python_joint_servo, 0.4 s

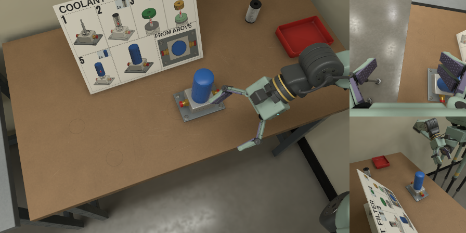R joints 55 110 -60 126 -36 58 -34, 495 258 222, -16 72 -68, 95 29 8, 120. Torso joints 605. Base. Camera 260 433 883, 38 -7 -92, -16 -99 1
arm.servo_j([0.965, 1.915, -1.040, 2.196, -0.624, 1.006, -0.588])
arm.gripper.move(0.120)
torso.move(0.605)
base.move(0.000, 0.000, 0.000)

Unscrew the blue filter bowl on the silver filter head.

arm.servo_j([0.909, 1.967, -1.063, 2.117, -0.650, 1.084, -0.239])
